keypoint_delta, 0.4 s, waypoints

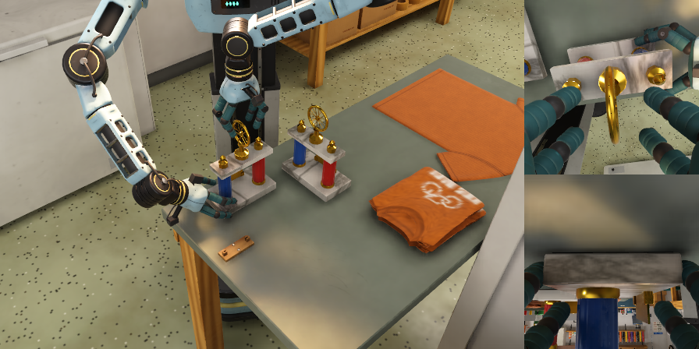R -112 954 963, 60 62 51, -64 0 77, 91, tips 19 -52 131, 19 55 131, -19 43 132, -19 -43 132. L -49 747 999, 0 100 0, -87 0 -50, 46, tips 19 31 131, 19 -31 131, -19 -31 131, -19 31 131. Base. Camera 985, 0 67 74, 100 0 0

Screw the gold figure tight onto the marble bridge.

R501500500489500512510500487t500519501i499470500m500483499r500516499 L500500500519500510482500489t500492499i500509499m500510498r500490499 B500500500
